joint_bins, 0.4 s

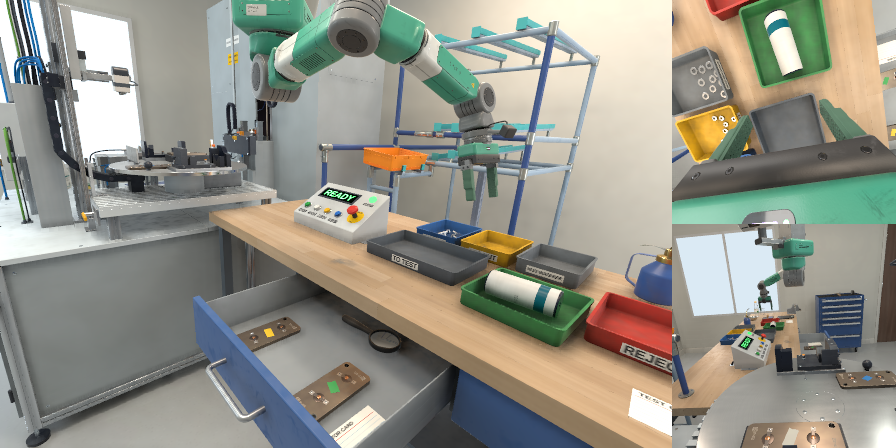R joints 144 105 -112 95 87 -66 -91, -150 -557 393, -20 -18 -96, -68 73 0, 95. Torso joints 222. Camera -968 -269 528, 96 8 -28, 10 -99 5

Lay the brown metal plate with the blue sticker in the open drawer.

117 141 145 142 152 108 164 219 129
